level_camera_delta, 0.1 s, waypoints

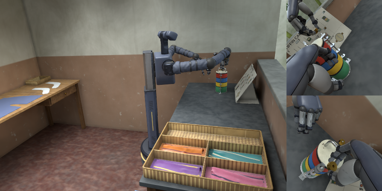R 731 596 2196, 0 100 2, 17 -2 99, 16, tips 14 31 124, 25 62 124, 6 63 125, -10 43 56, -22 42 51. L 604 667 2324, 15 97 -20, -60 25 76, 42, tips 15 -18 124, 24 -75 125, 7 -75 125, -10 -40 66, -21 -39 59. Base. Camera 1630, -3 34 94, 100 8 0

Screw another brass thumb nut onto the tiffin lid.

R495501499500500500485t505520494i497489497m500492497r500501499l501500501 L501500501501499500499t500501500i500500500m500500500r500500500l500500500 B500500500
